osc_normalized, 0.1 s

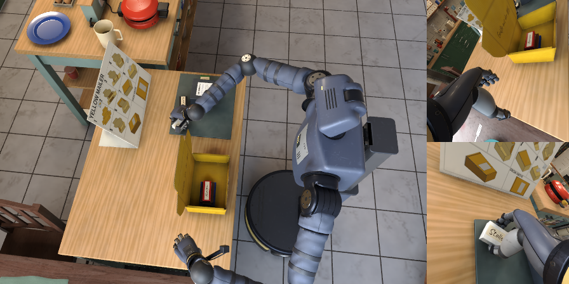R 644 -192 884, 0 1 -100, 85 -52 0, 42, tips 15 17 124, 24 75 126, 6 75 125, -10 40 61, -21 39 55. L 484 394 1002, 0 0 -100, -67 74 0, 80, tips 15 1 125, 21 -94 125, 4 -94 126, -13 -95 122, -27 -96 107. Base. Camera 353 550 2304, 8 -42 -90, -99 -12 -3

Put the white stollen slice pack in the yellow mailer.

[0.001, -0.003, 0.025, 0.000, 0.000, 0.000, 0.42, 0.000, 0.000, 0.000, 0.000, 0.000, 0.000, 0.000, 0.000, 0.000, 0.000, 0.000, -0.009, 0.000, 0.000, 0.000, 0.000, 0.000, 0.000, 0.000, 0.000, 0.000, -0.67, 0.000, 0.000, 0.000, 0.000, 0.000, 0.000, 0.000, 0.000, 0.000, 0.000, 0.000, 0.000, 0.000, 0.000, 0.000, 0.000, 0.000, 0.000]
